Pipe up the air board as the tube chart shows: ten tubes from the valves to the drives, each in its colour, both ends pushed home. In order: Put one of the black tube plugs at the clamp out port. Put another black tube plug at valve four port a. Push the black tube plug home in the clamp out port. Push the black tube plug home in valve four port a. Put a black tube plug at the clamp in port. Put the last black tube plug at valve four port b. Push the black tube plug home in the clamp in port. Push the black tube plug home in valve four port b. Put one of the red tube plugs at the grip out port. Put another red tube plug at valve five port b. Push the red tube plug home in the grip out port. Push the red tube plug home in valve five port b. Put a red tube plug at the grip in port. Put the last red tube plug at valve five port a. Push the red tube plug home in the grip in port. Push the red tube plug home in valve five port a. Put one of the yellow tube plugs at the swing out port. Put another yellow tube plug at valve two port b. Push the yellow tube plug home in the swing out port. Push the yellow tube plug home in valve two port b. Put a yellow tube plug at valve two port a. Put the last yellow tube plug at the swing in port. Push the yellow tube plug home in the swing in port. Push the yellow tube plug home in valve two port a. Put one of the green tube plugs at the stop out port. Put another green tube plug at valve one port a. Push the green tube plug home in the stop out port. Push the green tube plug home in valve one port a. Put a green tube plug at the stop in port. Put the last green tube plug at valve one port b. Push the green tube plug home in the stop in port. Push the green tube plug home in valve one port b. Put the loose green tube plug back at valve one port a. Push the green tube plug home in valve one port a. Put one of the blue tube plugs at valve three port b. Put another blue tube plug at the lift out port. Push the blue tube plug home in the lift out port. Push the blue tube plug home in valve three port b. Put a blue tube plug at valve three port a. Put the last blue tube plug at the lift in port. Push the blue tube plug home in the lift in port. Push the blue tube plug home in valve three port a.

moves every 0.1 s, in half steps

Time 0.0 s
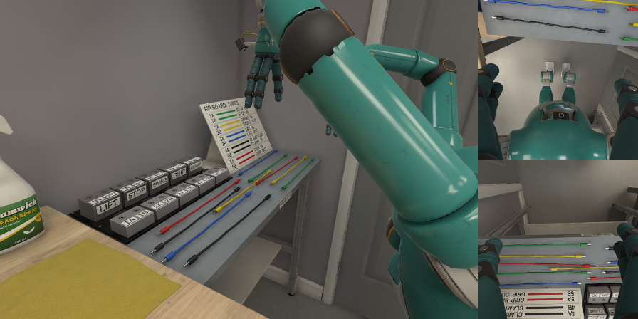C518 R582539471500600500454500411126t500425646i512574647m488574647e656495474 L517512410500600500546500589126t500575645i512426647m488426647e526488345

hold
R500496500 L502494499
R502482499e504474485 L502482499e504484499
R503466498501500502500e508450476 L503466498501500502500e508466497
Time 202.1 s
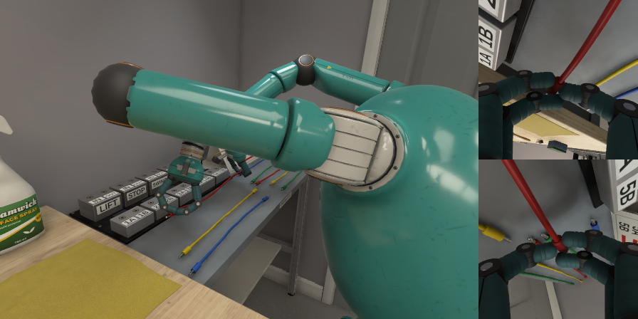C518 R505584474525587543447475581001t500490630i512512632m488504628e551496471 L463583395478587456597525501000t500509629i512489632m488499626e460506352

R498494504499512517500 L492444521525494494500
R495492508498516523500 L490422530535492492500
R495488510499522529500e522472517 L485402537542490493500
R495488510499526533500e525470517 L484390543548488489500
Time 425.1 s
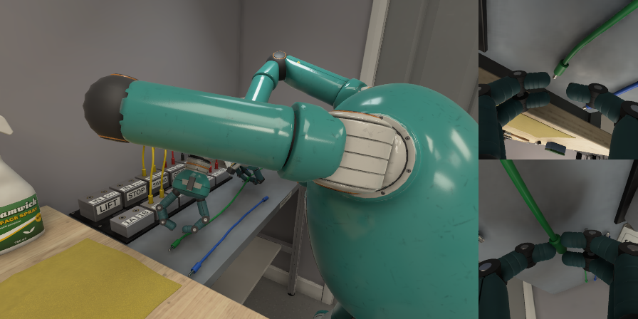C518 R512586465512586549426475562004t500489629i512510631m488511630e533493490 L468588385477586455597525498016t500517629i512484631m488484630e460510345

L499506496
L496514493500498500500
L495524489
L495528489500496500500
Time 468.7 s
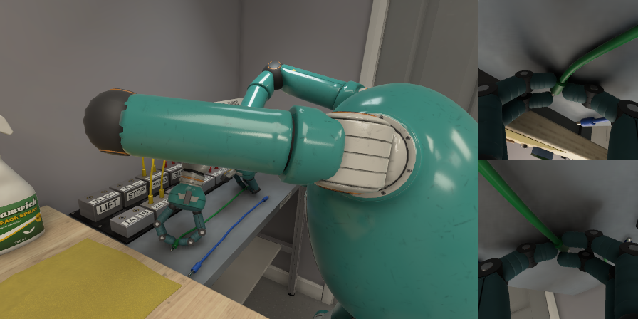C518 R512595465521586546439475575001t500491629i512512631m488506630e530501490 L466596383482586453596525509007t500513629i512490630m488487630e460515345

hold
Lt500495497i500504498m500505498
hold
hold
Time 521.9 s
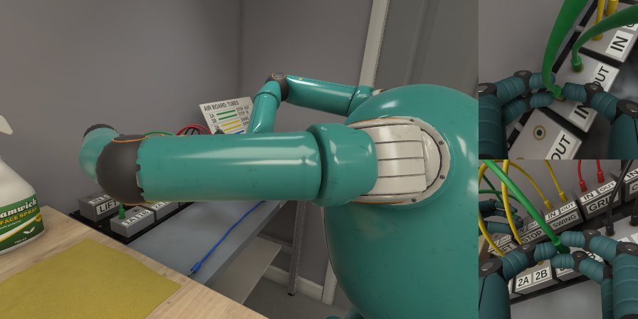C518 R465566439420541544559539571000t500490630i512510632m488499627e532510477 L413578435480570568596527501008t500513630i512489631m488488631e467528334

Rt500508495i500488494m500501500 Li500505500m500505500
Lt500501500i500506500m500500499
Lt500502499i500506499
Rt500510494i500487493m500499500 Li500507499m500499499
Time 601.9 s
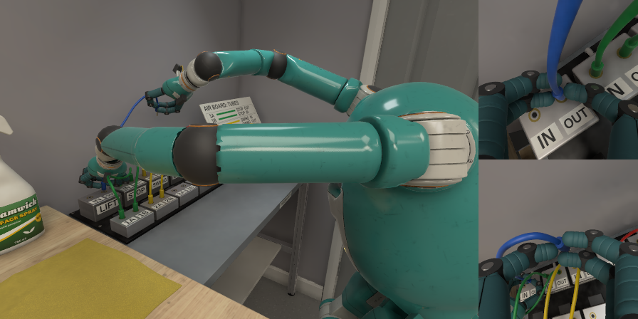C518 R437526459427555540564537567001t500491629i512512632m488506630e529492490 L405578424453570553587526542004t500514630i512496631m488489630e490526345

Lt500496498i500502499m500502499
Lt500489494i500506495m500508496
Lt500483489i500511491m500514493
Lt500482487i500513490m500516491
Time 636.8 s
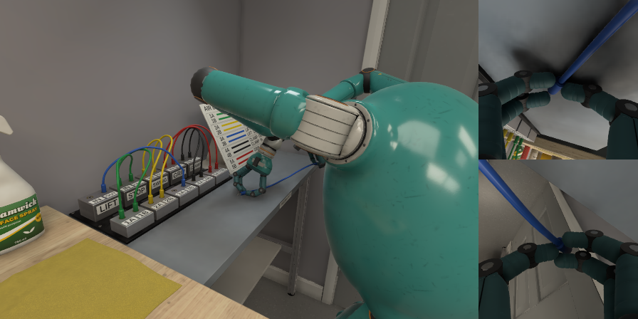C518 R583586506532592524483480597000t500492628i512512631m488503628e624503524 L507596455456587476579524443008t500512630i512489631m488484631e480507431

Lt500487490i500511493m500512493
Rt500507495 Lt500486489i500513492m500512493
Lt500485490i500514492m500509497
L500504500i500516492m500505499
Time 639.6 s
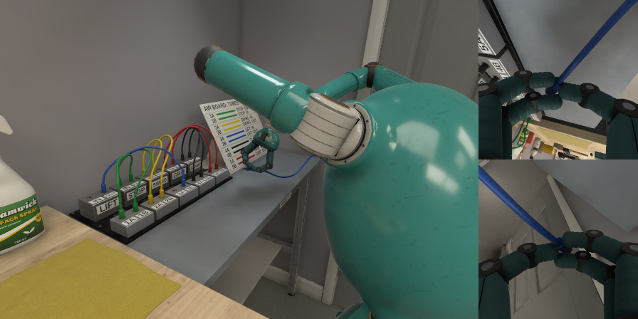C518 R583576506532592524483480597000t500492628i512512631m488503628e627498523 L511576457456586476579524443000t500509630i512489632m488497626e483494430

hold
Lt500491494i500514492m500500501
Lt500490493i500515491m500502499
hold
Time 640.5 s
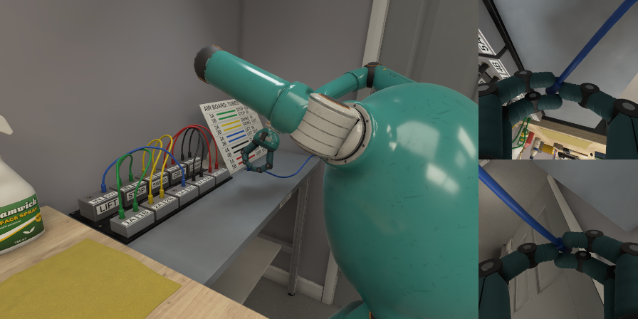C518 R583576506532592524483480597000t500492628i512512631m488503628e627498523 L511576457456586476579524443000t500509630i512489632m488497626e483494430

Lt500490493m500501499 B500501504
Rt500507496 Lm500501500 B501503513
B501506525
Lt500494496i500512493m500497502 B502509537
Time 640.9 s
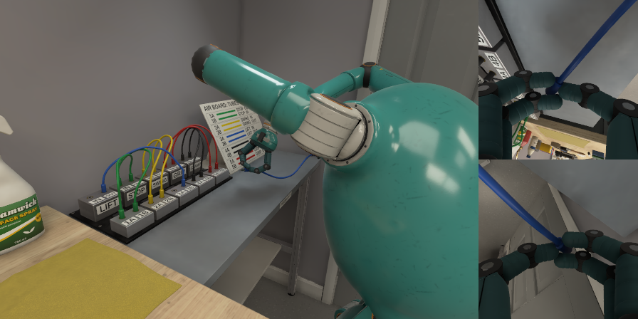C518 R578576505530592525480480596000t500492628i512512631m488503628e621498524 L508576454457586474581524446000t500509630i512489632m488497626e481494425

Lt500493495i500513492m500498501 B502511548
Lt500491494i500515491m500499500 B503513557
Lt500490493i500515490m500501499 B503515565
Lm500501500 B503517571
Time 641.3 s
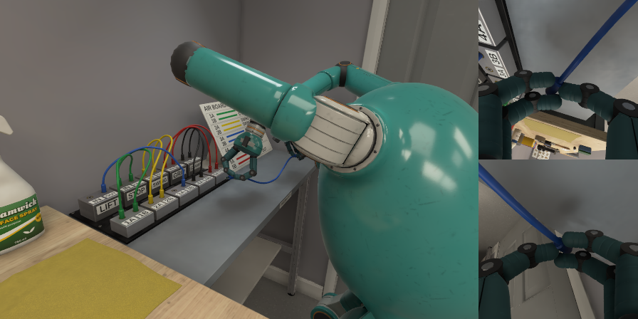C518 R556576498526592530464480591000t500492628i512512631m488503628e595498523 L496576436462586468588524460000t500509630i512489632m488497626e473494403

B503518575
Lt500494496i500512492m500497502 B503518577
Lt500493496i500513492m500498502 B503518578
Lt500491495i500515491m500499501 B503518576
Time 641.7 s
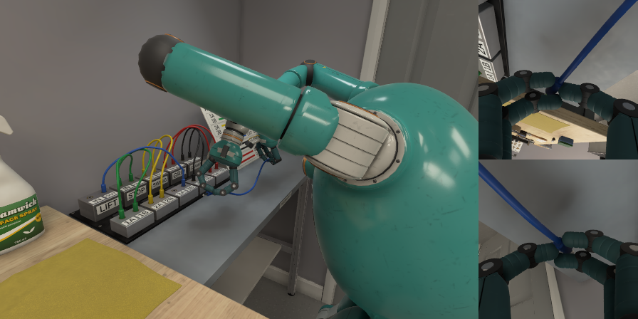C518 R527576481519592535444480580000t500492628i512512631m488503628e560498515 L483576407470587460595524482000t500509630i512489632m488497626e469494370

Lt500490493i500516490m500501500 B503517573
B503516568
B502514561
B502512552
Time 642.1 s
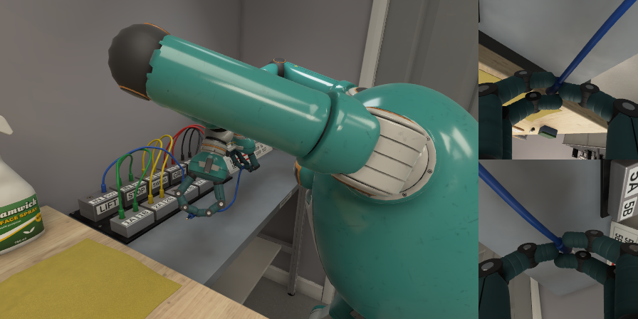C518 R506576462511592538429480567000t500492628i512512631m488503628e531498502 L478576380479587455597524502000t500509630i512489632m488497626e472494341

B502510542
B502507532
B501505520
hold
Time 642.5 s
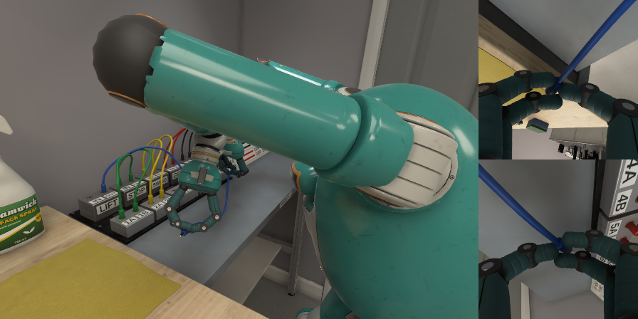C518 R497576451507592539422480560000t500492628i512512631m488503628e518498493 L478576366484587453596524511000t500509630i512489632m488497626e476494327

hold
hold
hold
hold
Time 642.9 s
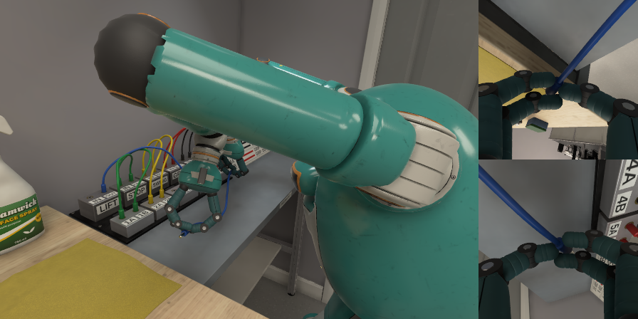C518 R497576451507592539422480560000t500492628i512512631m488503628e518498493 L478576367484586452596524511000t500509630i512489632m488497626e476494327

hold
hold
hold
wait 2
R496498498498504504500 L492490504506498500500
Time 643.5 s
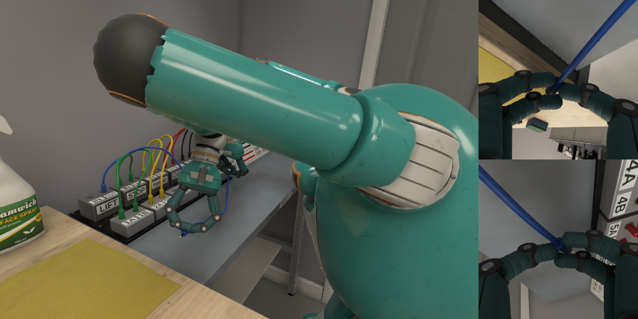C518 R497576451507592539422480560000t500492628i512512631m488503628e518498493 L478576366484586453596524511000t500509630i512489632m488497626e476494327

R492498496496510510500 L480476511514496501500
R488496493493520516500 L467458519524492503500
R484494491491528522500 L453442526534488503500
R478492489489534530500 L439426533544484504500
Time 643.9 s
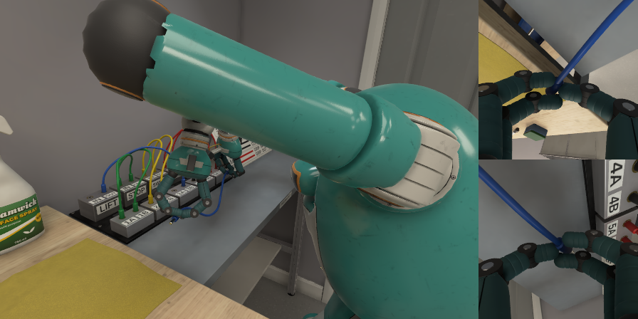C518 R495575449503594535431476568000t500492628i512512631m488503628e520498494 L472569370484592464595524519000t500509630i512489632m488498626e478491319

R473492487487540535500 L432416539552482504500t500490494i500516489m500499501
R471492485486542537500 L428412541554482506500e521484439
R473492485486542537500 L428414539554482506500e520490449
R473490485486542537500 L428414541554482506500t500489493i500518488m500501500e516496459
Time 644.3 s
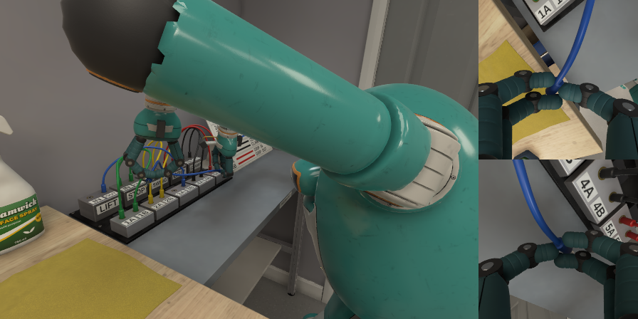C518 R489574447488595528462469587000t500492628i512512631m488503628e521497496 L457552379483599498591516539000t500509630i512489632m488497626e482488306

R471492485486542537500i500482486m500509507 L426418541554482506500t500490493i500517488m500500501
R473494485486542537500t500509495i500481484m500508506 L422430543554482506500t500488492i500518487m500501499
R473492485486542537500t500507496i500482485m500509506e494496490 L416442548554482506500t500487491i500520486m500502499
R473492483488540537500e487498487 L410460552554482506500t500486490i500520485m500503498
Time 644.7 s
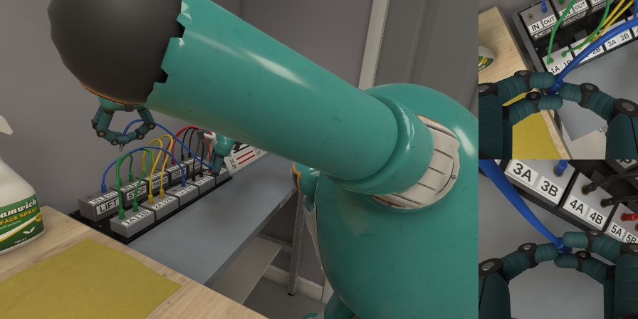C518 R482571443469591525504475597000t500492628i512512631m488503628e521497496 L438533390476589538583498556000t500509630i512489632m488498626e483490301

R471492483488542537500e483504485 L404476556554482506500
R471492483486542537500 L400488560554482506500
R471492485486542539500i500482486 L401496562554482506500t500484488i500519490m500504498
R473496485486542537500 L402506558552482504500
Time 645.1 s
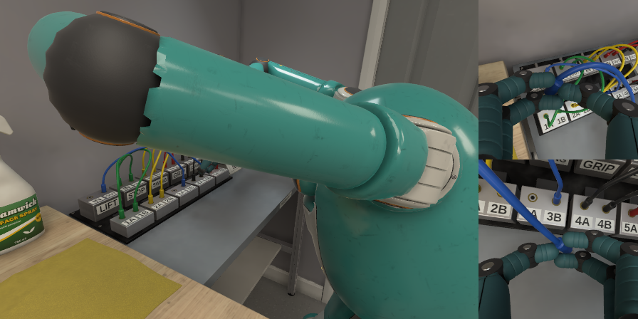C518 R475569440453583530539490591000t500492628i512512631m488503628e517499491 L417529403466568566575477562000t500508630i512489631m488499626e479500304

R473494483486542537500 L410510554548484506500
R473494483486542537500t500508495i500481485 L428524545540486504500e481554529
R473494483486542537500t500510494i500480484m500507506 L447538532530488503500
R473494483486542537500t500511492i500479482m500506505e470512451 L469552519518492503500
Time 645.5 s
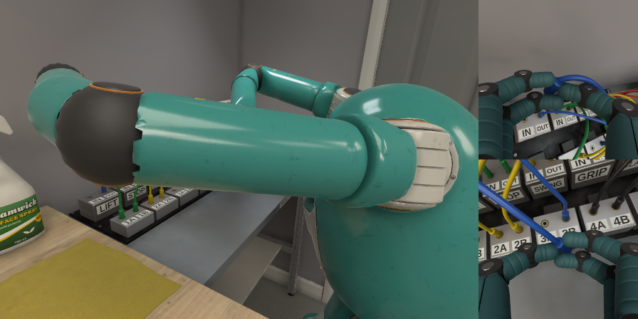C518 R469568436443572538566513574000t500492629i512512631m488503628e510503484 L401534413457545578570461560000t500508630i512489632m488499626e474511311

R473494483488542537500e471488439 L484566509
R475494485489538532500t500513493i500477482m500504506e477472435 L496574502
R478494489491532526500t500510495i500479484m500507507e483472439 L500578500502500500500
R484496493493522520500t500508496i500481486m500508506e490478456 L502576502
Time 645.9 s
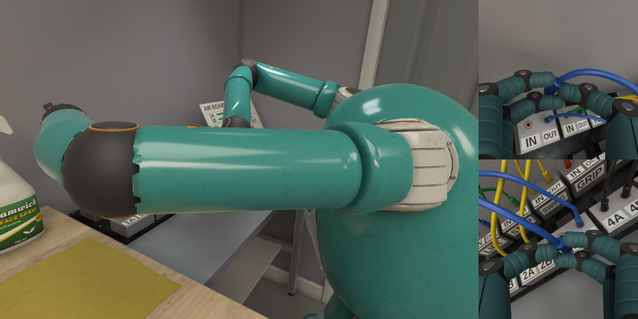C518 R463566433439562550578535552000t500492629i512512631m488502629e506499471 L398548414456542579569460560000t500508630i512488632m488499626e473520311

R490500494495514514500e495486472 L502578502
R496498498 L500566500t500486490i500517491m500502499
L500556500t500490493i500514493m500499501
L500546500t500492495i500513495m500498502
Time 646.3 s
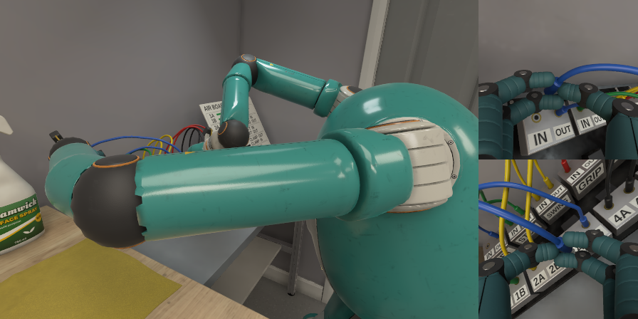C518 R462566433439559552579541546000t500492629i512512631m488502629e505497467 L399561414456542579570460560000t500508630i512488632m488499626e473529312

L498524500m500498501
L500510500i500513494
hold
hold
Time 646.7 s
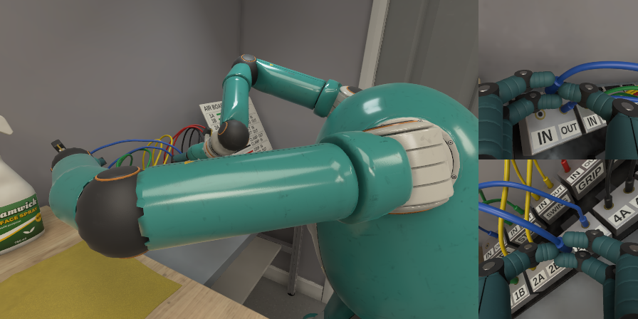C518 R462566433439559552579541546000t500492629i512512631m488502629e505497467 L399567414456542579569460560000t500509631i512489633m488497627e474531312

R500500500500502500500 Lt500489492i500514492m500501499
Lt500488491i500515492m500502499
hold
Lt500491494i500513494m500499501
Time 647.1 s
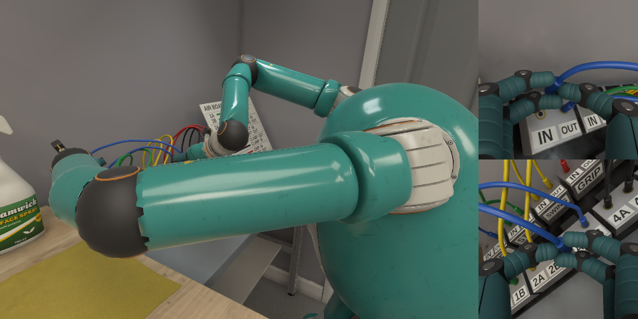C518 R462566433439559553579541545000t500492629i512512631m488502629e505498467 L399567414456542579569460560000t500508631i512489633m488497627e474531312

hold
Li500513493
L500502500
L504508500498500500500t500489492i500514492m500501499
L508514500496500500500t500488491i500515491m500502499
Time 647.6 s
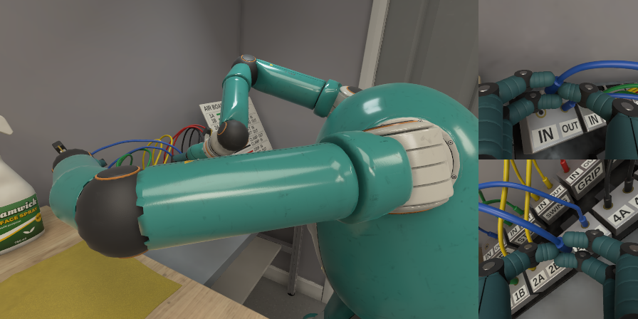C518 R462566433439559553579541545000t500492629i512512631m488502629e505498467 L399568414456543579569461560000t500508631i512489633m488497627e474531312

L512522499496500500500t500487490i500516491m500503498
L514530501496500500500t500490493i500514493m500499500
L510530500496500500500t500491493i500513493
L506522500
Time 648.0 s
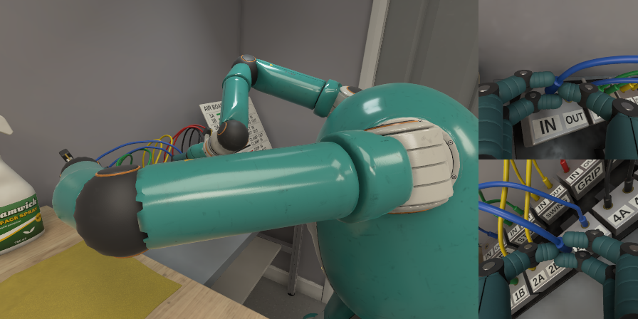C518 R462566433439559553579541545000t500492629i512512631m488502629e505498467 L401573414456545578570462561000t500508631i512489633m488497627e474531312

L504520500498500500500
L502516502
L500512500
L500510500
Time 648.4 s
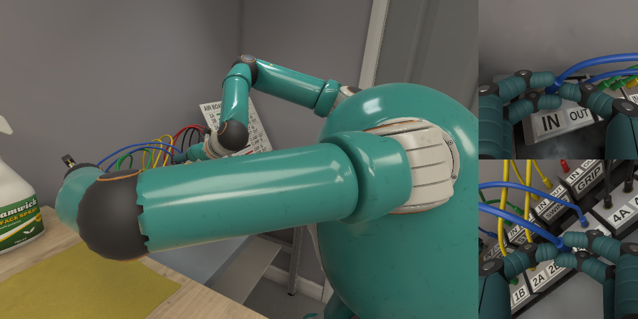C518 R462566433439559553579541545000t500492629i512512631m488502629e505498467 L402577414456545577570463561000t500508631i512489633m488497627e474532313

L498508498
L498510498t500489492i500514492m500501500
L498512496t500488491i500516491m500502500
L500514496t500486489i500517490m500503499
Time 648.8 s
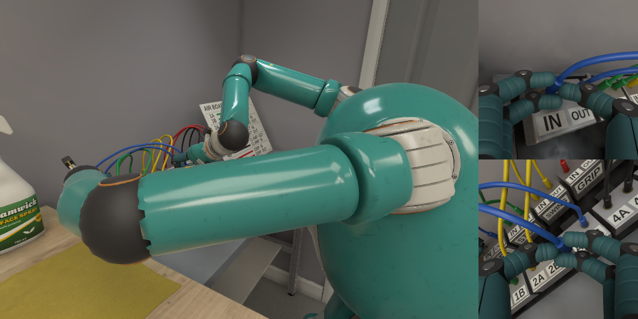C518 R462566433439559553579541545000t500492629i512512631m488502629e505498467 L402577414455544578570463561000t500508630i512489633m488498627e474534313

L500514496t500485488i500518489m500504498
L500514496t500483487i500519488m500505497
Lt500483486i500520488
hold
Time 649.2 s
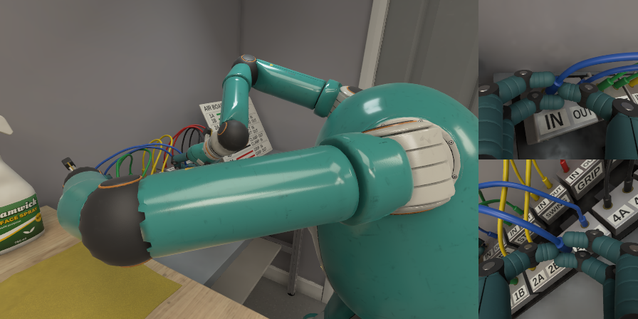C518 R462566433439559553579541545000t500492629i512512631m488502629e505498467 L402578414455545578570463561000t500508630i512489633m488499626e474534313

hold
L500508498t500491494i500511495m500502499
L500506498t500499500i500501500m500499500
L500504498498500500500t500502500i500499500m500498500
L498504498496502502500t500503500i500497500m500497500
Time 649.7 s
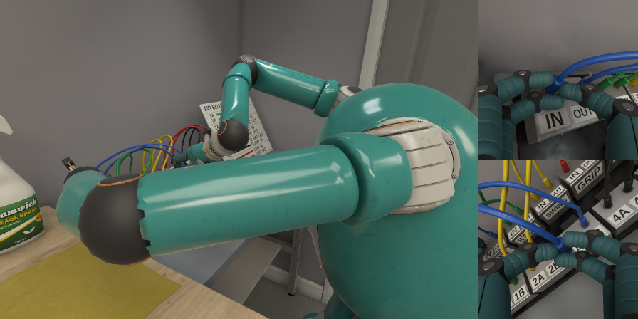C518 R462566433439559553579541545000t500492629i512512631m488502629e505498467 L402578414456545577570464561000t500510631i512487633m488499626e474533312

L498502498486508507500t500504499i500496499m500495500
L498498498474514511500t500508499i500493499m500488502
L496494498465520517500t500508500i500496499m500485504
L496492500461526524500t500505500i500499499m500490504
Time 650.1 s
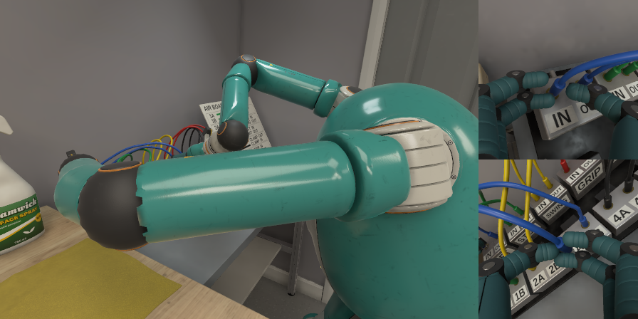C518 R462566433439559553579541545000t500492629i512512631m488502629e505498467 L401578413459556572580484558016t500518630i512482632m488487628e473531315

L498494502461532526500t500501500
L498496504461534526500i500502499
L498498504465534527500
L498498506469534527500t500499500
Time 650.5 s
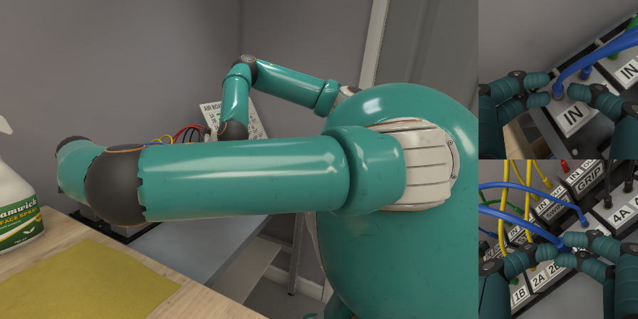C518 R462566433439559553579541545000t500492629i512512631m488502629e505498467 L401577414464566566591511539017t500518630i512483631m488485630e472527321

L498500504477528523500
L500500504485520517500t500495500i500505500m500504501
L500500502492510508500t500495500i500506500
L500500502t500495500m500505500
